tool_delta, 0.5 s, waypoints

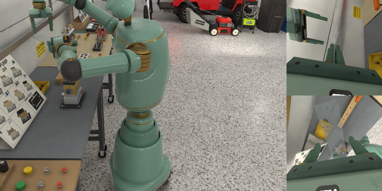R -556 372 1392, 0 100 0, 71 0 70, 86. L -502 426 1315, -70 0 72, 0 100 0, 5. Base. Camera 1567, 2 49 87, 100 -4 0

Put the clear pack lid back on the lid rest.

R501501554 L500500500500500500495 B500500500
